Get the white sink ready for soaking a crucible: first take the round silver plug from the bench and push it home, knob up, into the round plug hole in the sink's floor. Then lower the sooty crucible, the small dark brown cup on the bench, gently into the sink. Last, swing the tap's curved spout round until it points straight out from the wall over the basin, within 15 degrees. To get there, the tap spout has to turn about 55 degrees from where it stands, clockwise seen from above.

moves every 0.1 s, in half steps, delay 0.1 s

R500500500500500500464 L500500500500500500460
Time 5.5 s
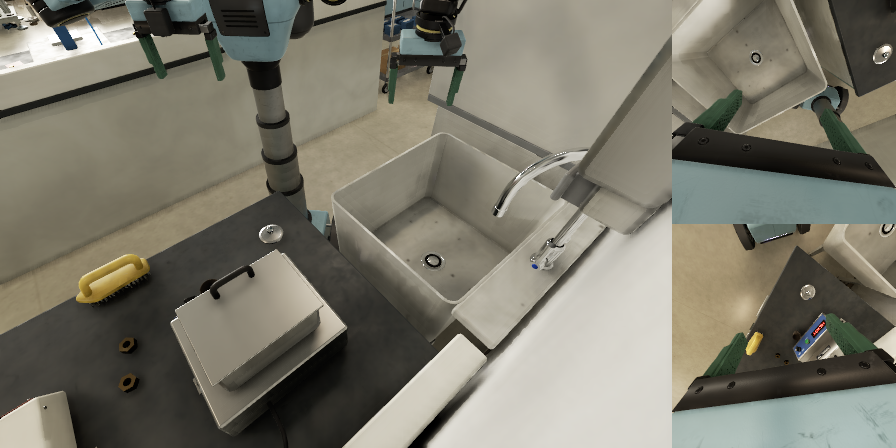C549 R427569408500600500599500488110e363540437 L542586410500600500401500512110e572527478

R498502496500504500500 L497504498497500501460
R493504492498510499500e489492503 L490510497489500503460
R487506483496520495500e480486507 L485518494481500505460
R481506477494528494500e471480511 L479524492473500507473
R474508473494534494500e471480511 L471528490467500509500
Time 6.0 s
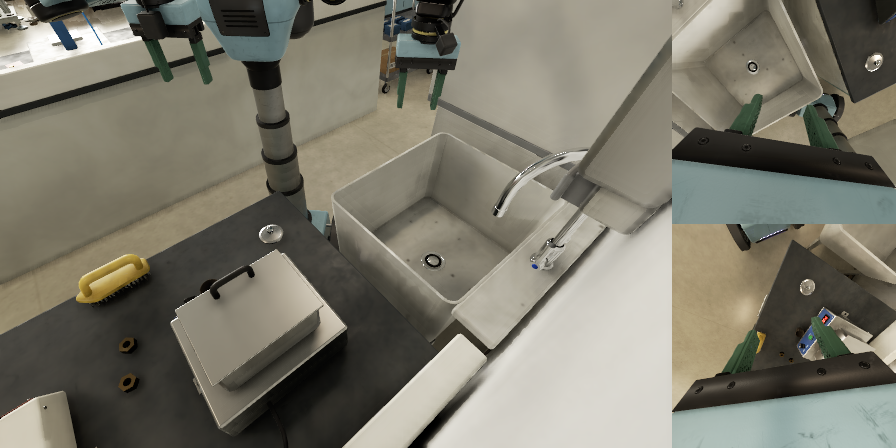C549 R425570406502600498597498477074e361538437 L540589409497599490401499512052e574532480

R474506469493536492500 L468528484464500509500e509662521
R474512469493536492500 L463538483464500509500
R475510467495538493500 L461542484463500508500
R474508469496538491500 L446550482464500509500
R474508469494536490500 L428560481470500508500
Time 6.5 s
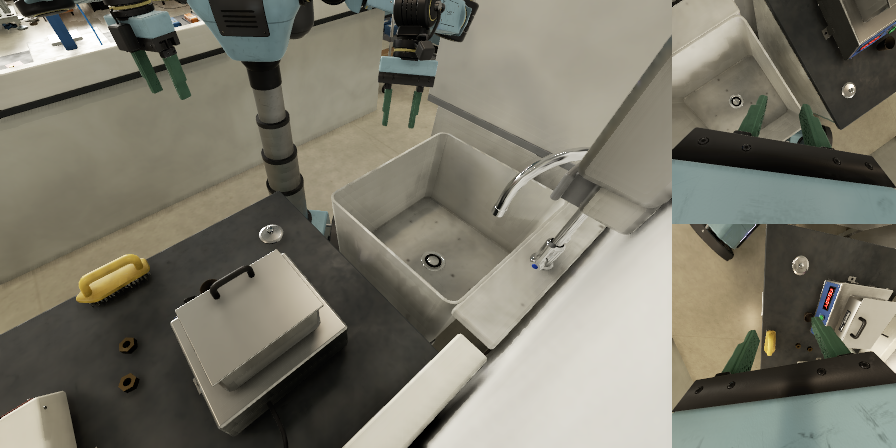C549 R418572397507599491583490446074e353537440 L530598405489590457401494513046e575570487

R472510468494536490500 L414566480479500504500e482544487
R472510465496536491500 L413566479489500503500
R473510466497536489500 L413566482499500502500e455568451
R475510467497536489500 L414564485505500499500
R474510469498536487500 L413564486514500496500
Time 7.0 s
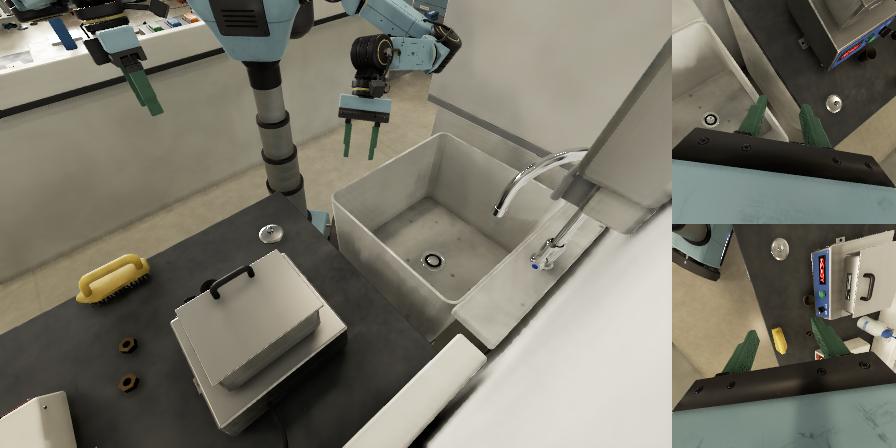C549 R411575389512598484559480422074e348540442 L507616400486584447401493514046e567586482

R474508469498536487500 L410564487518500497500
R472508468496536486500 L408564488522500494500e418552429
R475508467496536486500 L407564490525502494500
R475510467499536486500 L409562489527502493500
R473508466499536486500 L410562492529500494500
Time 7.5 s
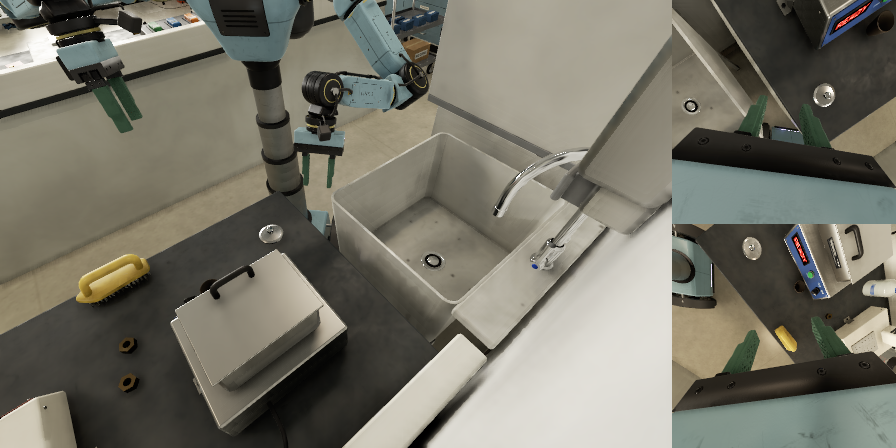C549 R404577380518596477526473407074e343543443 L482633396491593464401495513046e545603463

R473510466499536486500 L410560492528500491500
R474510469500536484500 L409558493527500493500
R471510470500534484500 L413556494527500493500
R472508468500534484500 L418554494526500495500
R474508469500534484500 L434542494521500496500
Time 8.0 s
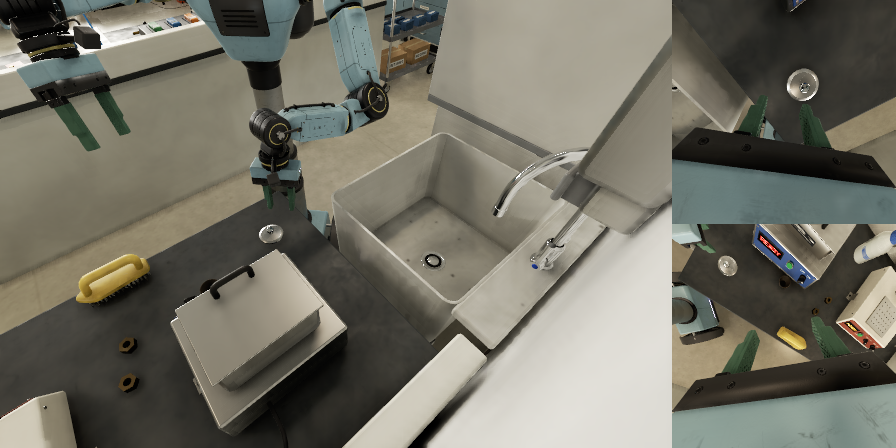C549 R396580371523593471490472404074e340547445 L458649394498600491401499512046e517609449

R478508471500532484500 L455528494514500496500
R481506477501524487500 L475514495
R486504485502516489500 L489506496503500499500
R492504491501510494500
R498502496
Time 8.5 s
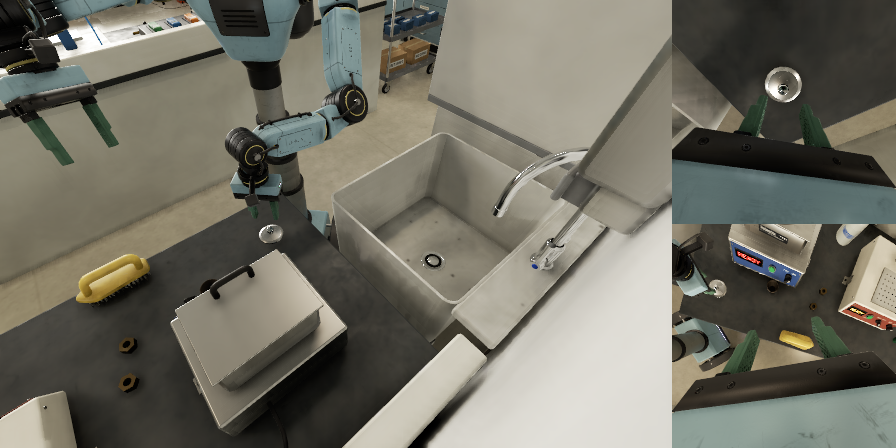C549 R391582365527590466465476409074e339549445 L449655393500600500401500512046e503607444

hold
hold
hold
L500504500
L501516498
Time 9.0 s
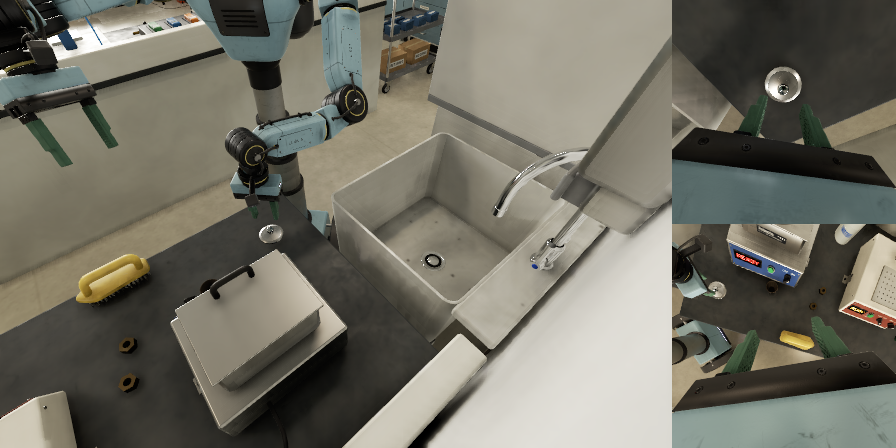C549 R391582364527590466464476410074e339550446 L449655393500600500401500512046e503607444

L502532497
L503552495
L505562496
L502554497499500502500
L498536499
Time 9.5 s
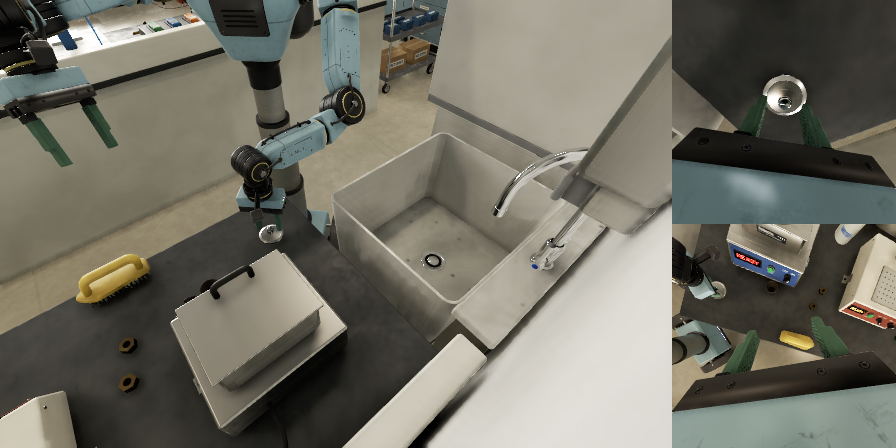C549 R391582364527590466464476410074e339550446 L450667392500600500401500512046e501608446

L499520502
hold
L501500498
L501498498500500500460
L500498500500500500460
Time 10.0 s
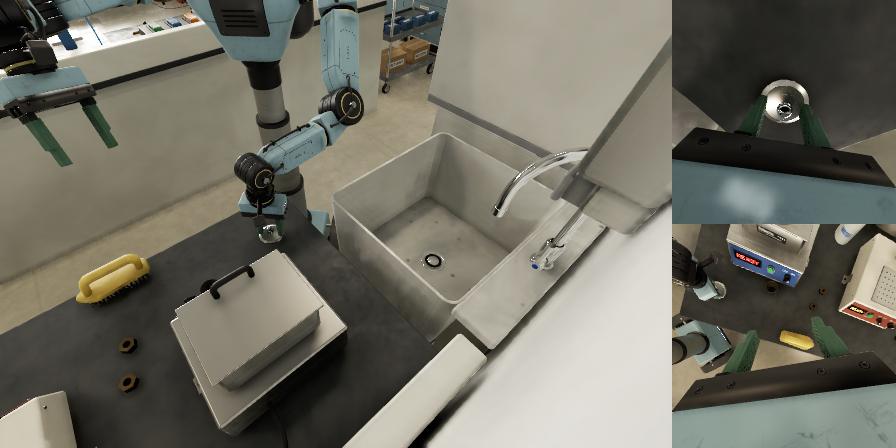C549 R391582364527590466465476410074e339550446 L450670392500600500401500512046e500609447

L500500500500500500460
L500500500500500500473
hold
hold
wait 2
L501482498
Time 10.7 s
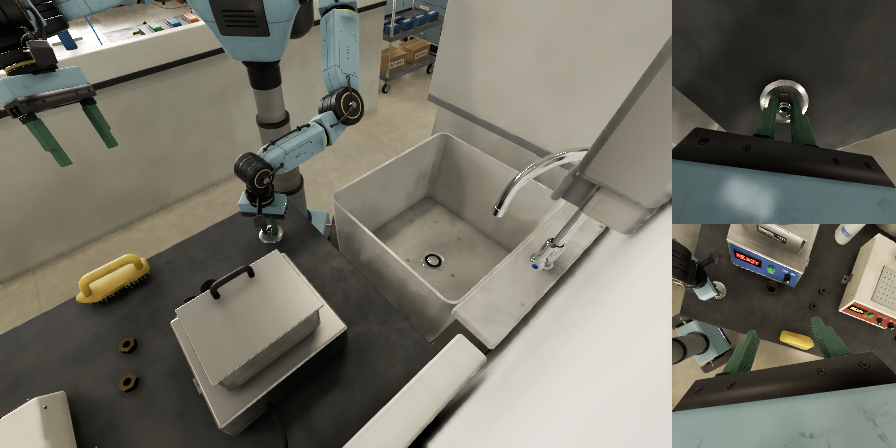C549 R391582364527590466465476410074e339550446 L450670392500600500401500512019e500609447

L503460499
L503430502
L504408505
L506394501
L504390498e514468469
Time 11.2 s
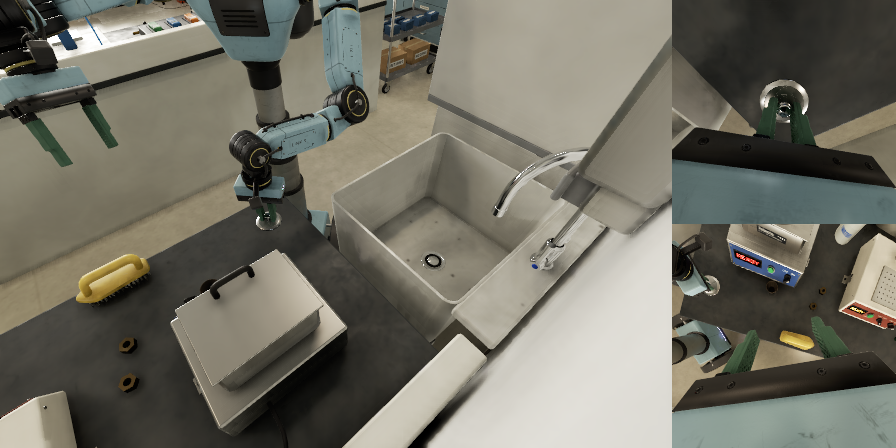C549 R391582365527590466465476410074e339550446 L451654392499600499401500512019e504608445

Re497492501 L503388499e521450457
L504388500e528436452
L508390502e532424449
L515394502e538418455
L539406504e557420466
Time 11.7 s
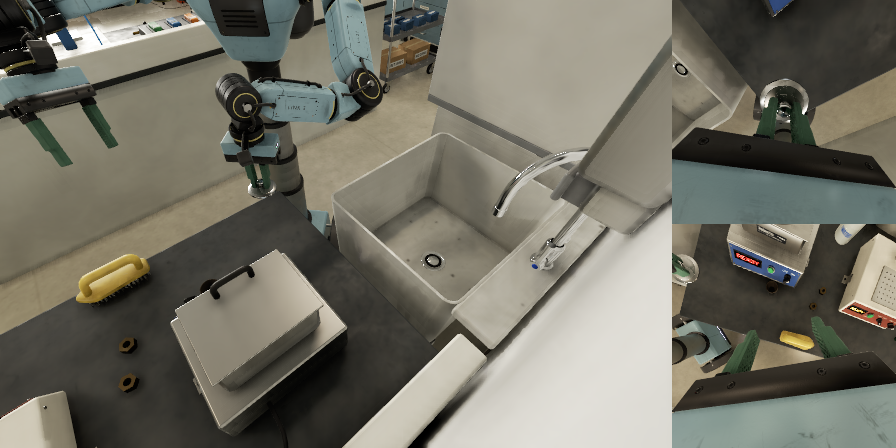C549 R391582365527590466464476410074e338549446 L452624392500600499401500512019e510594434

L566424510e581424485
L588456519e601434506
L603482523e611440523
L610498525e614444539
L611500523
